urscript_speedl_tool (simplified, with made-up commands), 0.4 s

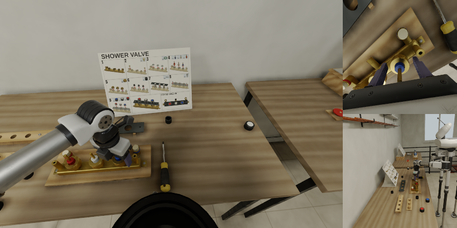R -184 492 242, 0 100 -1, 93 0 -36, 68. Base. Head -6 47. Camera 561, 0 73 68, 100 0 0

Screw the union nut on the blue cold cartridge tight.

speedl(in_tool([0.000, 0.000, 0.000, 0.00, 0.00, 0.00]), a=5)
rq_move(190)
set_base([0.000, 0.000, 0.000])
set_head([0.00, 0.00])
